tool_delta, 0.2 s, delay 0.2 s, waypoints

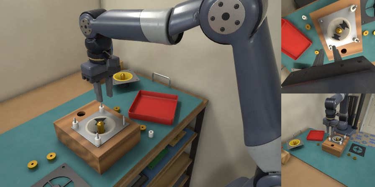R -114 357 560, 1 100 -1, -67 0 -74, 30. Camera 511, 0 53 85, 100 0 0

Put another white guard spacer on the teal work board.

R485508504500499496500
